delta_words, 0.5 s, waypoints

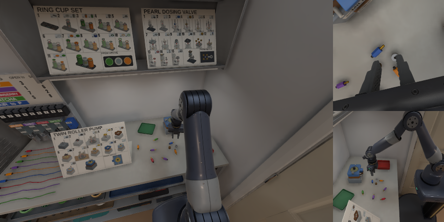R 69 683 545, 0 100 -1, 100 0 -5, 29. Base. Camera 774, 0 62 78, 100 0 0

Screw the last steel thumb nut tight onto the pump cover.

R right 12 down 46 near 25 ccw 15 B500500500
